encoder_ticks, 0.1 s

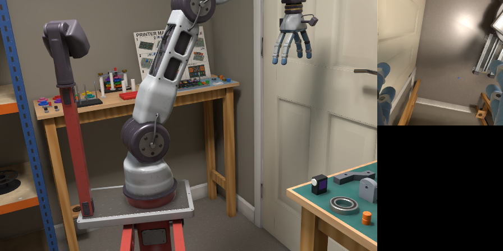R joints 70 21 67 0 91 165, 512 -532 1071, 0 -1 -100, -57 82 -1, 126, tips 19 -73 147, 18 73 146, -18 73 147, -18 -73 147. Torso joints 208. Base. Camera -733 -61 1272, 95 -7 -32, -9 -99 -6
2846,2286,2813,2048,3088,3927,126,19,-73,147,18,73,146,-18,73,147,-18,-73,147,208,0,0,2048

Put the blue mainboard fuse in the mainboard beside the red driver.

2845,2288,2806,2048,3094,3928,126,19,-72,147,18,73,146,-18,73,147,-18,-73,146,186,0,0,2048
